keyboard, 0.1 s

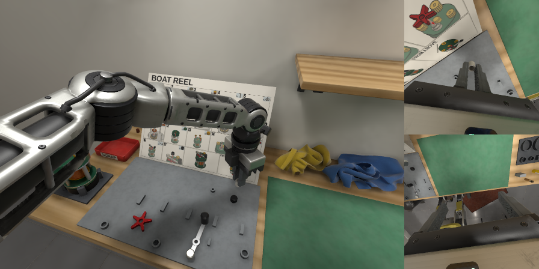R 396 119 159, 0 100 0, 97 0 -23, 110. L 105 428 381, 0 100 0, 44 0 -90, 15. Base. Head 13 36. Camera 481, 0 58 81, 100 0 0

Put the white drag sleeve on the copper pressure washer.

L> a7 r20 q1 x15
